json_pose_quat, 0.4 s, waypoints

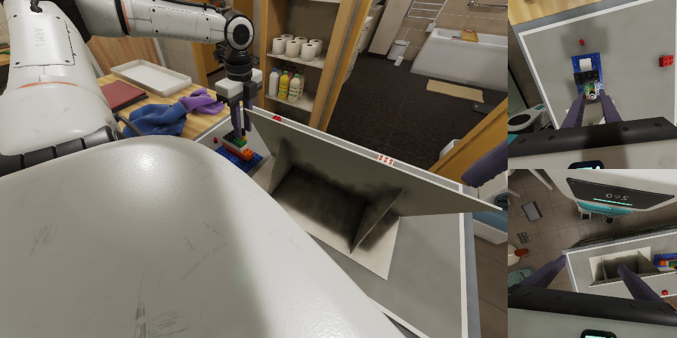R 304 -32 392, 0 0 -100, 1 100 0, 128. L 365 472 132, 1 0 -100, 97 25 1, 34. Base. Head 54 49. Camera 115 64 492, 38 54 -75, 81 -58 0
{"right": {"position": [0.304, -0.032, 0.392], "rotation": [0.000, -0.003, -1.000, -0.002], "gripper": 0.128}, "left": {"position": [0.365, 0.472, 0.132], "rotation": [0.003, 0.614, 0.789, 0.002], "gripper": 0.034}, "base": [0.000, 0.000, 0.000], "head": [0.951, 0.851]}

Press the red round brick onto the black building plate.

{"left": {"position": [0.360, 0.488, 0.139]}, "head": [0.948, 0.851]}
